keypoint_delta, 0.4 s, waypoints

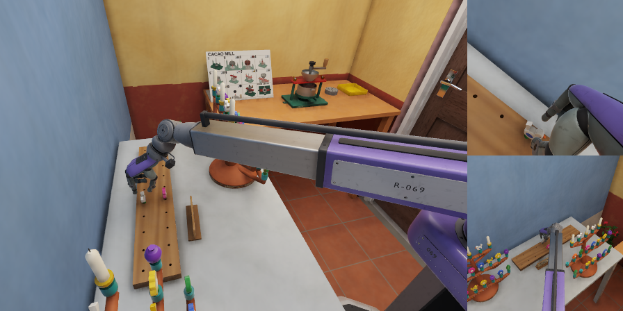R -276 585 584, -3 100 -1, -96 -3 -27, 13, tips 15 25 122, 15 70 123, 6 36 87, -9 32 78, -18 32 70. Base. Camera 1468, 2 60 80, 100 -4 0

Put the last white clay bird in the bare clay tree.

R497529497491499497508500502t500507500i500493499m500500500r500500499l500500500 B500500500
